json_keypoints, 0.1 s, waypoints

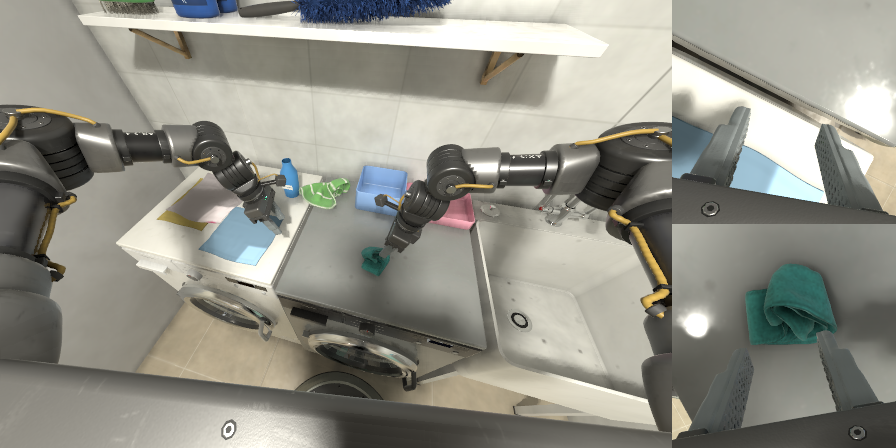R 506 -107 412, 8 23 -97, 94 -34 0, 49. L 555 222 421, 3 -34 -94, -100 -9 0, 50. Base. Head 5 50. Camera 127 7 948, 64 6 -77, 9 -100 0
{"right": {"points": [496.3, -134.0, 528.1, 473.9, -95.2, 411.5, 539.0, -118.8, 411.7]}, "left": {"points": [551.4, 262.4, 534.3, 520.0, 218.7, 421.4, 590.0, 224.7, 421.4]}, "base": [0.0, 0.0, 0.000], "head": [0.089, 0.871]}

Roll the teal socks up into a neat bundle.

{"right": {"points": [503.3, -113.4, 524.6, 478.0, -81.3, 406.6, 541.5, -108.7, 405.8]}, "left": {"points": [551.0, 262.1, 533.5, 519.2, 218.7, 420.6, 589.3, 224.0, 420.7]}, "head": [0.083, 0.873]}
